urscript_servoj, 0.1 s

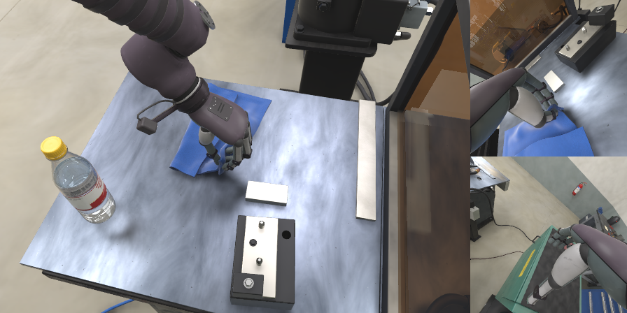R joints 2 -15 7 114 -24 46 9, 475 -326 465, 0 0 -100, 100 0 0, 114, tips 15 -24 137, 21 109 141, 4 109 141, -13 110 136, -28 111 118. L joints 38 36 -29 91 68 43 -118, 394 617 46, 0 0 -100, -100 10 0, 1, tips 14 -30 140, 21 -46 141, 4 -45 141, -13 -42 136, -27 -45 121. Torso joints 505. Camera 518 250 639, -15 54 -83, 97 23 -2
servoj([0.0376, -0.2699, 0.1160, 1.9931, -0.4191, 0.8105, 0.1625]) # right
rq_move(0) # right
set_thumb([0.015, -0.024, 0.137]) # right
set_index([0.021, 0.109, 0.141]) # right
set_middle([0.004, 0.109, 0.141]) # right
set_ring([-0.013, 0.110, 0.136]) # right
set_little([-0.028, 0.111, 0.118]) # right
servoj([0.6684, 0.6237, -0.5099, 1.5892, 1.1852, 0.7500, -2.0515]) # left
rq_move(254) # left
set_thumb([0.014, -0.030, 0.140]) # left
set_index([0.021, -0.046, 0.141]) # left
set_middle([0.004, -0.045, 0.141]) # left
set_ring([-0.013, -0.042, 0.136]) # left
set_little([-0.027, -0.045, 0.121]) # left
set_torso([0.505])

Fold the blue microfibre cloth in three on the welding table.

servoj([0.0373, -0.2697, 0.1156, 1.9926, -0.4182, 0.8109, 0.1620]) # right
servoj([0.6217, 0.6227, -0.5253, 1.6051, 1.1505, 0.7151, -2.0124]) # left
rq_move(255) # left
set_thumb([0.016, -0.049, 0.134]) # left
set_index([0.019, -0.035, 0.136]) # left
set_middle([0.005, -0.039, 0.138]) # left
set_ring([-0.013, -0.042, 0.135]) # left
